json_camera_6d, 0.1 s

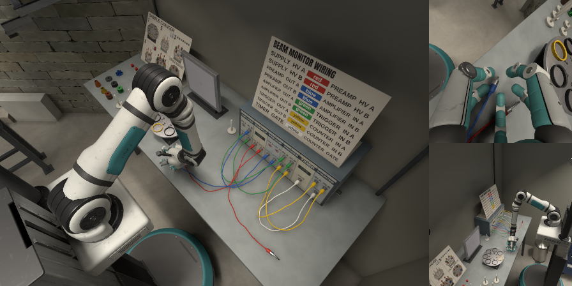R -214 69 1211, -55 8 83, 72 -45 52, 43, tips 0 -29 146, 28 -9 147, 17 24 146, -17 24 146, -28 -9 146. Base. Camera 1064, -7 -56 -82
{"arm": {"position": [-0.214, 0.069, 1.211], "rotation": [-0.421, -0.887, -0.190, 0.721, -0.455, 0.523], "gripper": 0.043, "thumb": [0.000, -0.029, 0.146], "index": [0.028, -0.009, 0.147], "middle": [0.017, 0.024, 0.146], "ring": [-0.017, 0.024, 0.146], "little": [-0.028, -0.009, 0.146]}, "base": [0.000, 0.000, 0.000]}

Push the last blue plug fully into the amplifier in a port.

{"arm": {"position": [-0.216, 0.072, 1.220], "rotation": [-0.421, -0.887, -0.190, 0.721, -0.455, 0.523], "gripper": 0.043, "thumb": [0.000, -0.029, 0.146], "index": [0.028, -0.009, 0.147], "middle": [0.018, 0.023, 0.146], "ring": [-0.017, 0.024, 0.146], "little": [-0.028, -0.009, 0.146]}, "base": [0.000, 0.000, 0.000]}
